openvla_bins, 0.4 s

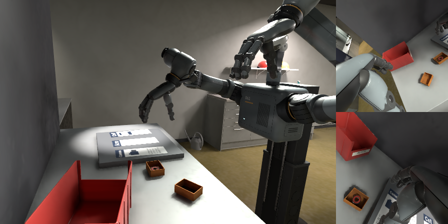R -36 21 789, -3 97 23, -94 5 -34, 90, tips 17 -7 124, 28 100 125, 6 100 125, -17 100 121. L 225 -98 546, -3 97 22, 94 -4 34, 96, tips 17 13 122, 29 -106 123, 6 -107 125, -18 -107 121. Camera 1439, 3 -97 -22

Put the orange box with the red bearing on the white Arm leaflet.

127 201 101 127 128 127 241 128 128 128 128 128 128 128 128 128 128 128 128 128 128 128 128 128 128 255 128 128 128 128 128 128 128 128 128 128 128 128
